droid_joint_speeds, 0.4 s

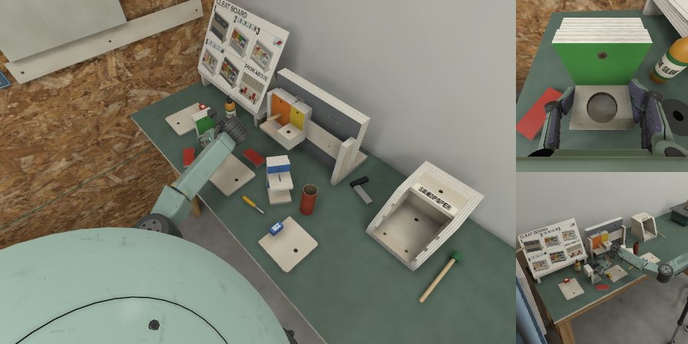R joints -94 86 82 83 142 79 -71, 603 658 48, 11 76 -64, 99 -14 0, 80. Torso joints 607. Base. Camera 218 -24 784, 41 46 -79, 72 -70 -3

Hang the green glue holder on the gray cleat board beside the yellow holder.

[0.01, 0.08, -0.07, -0.02, -0.08, 0.05, 0.06, 0.44, 0.000, 0.000, 0.000, 0.000]
